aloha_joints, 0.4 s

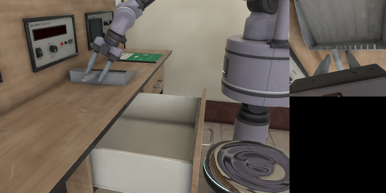R joints -30 67 58 -18 29 -62, 684 349 806, 47 18 -86, -88 0 -48, 50. Torso joints 80. Camera 238 1192 1083, 25 -89 -37, -96 -26 -1
[-0.518, 1.169, 1.011, -0.316, 0.513, -1.087, 0.46, 0.080]

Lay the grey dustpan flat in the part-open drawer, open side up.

[-0.512, 1.197, 0.984, -0.309, 0.504, -1.093, 0.09, 0.080]
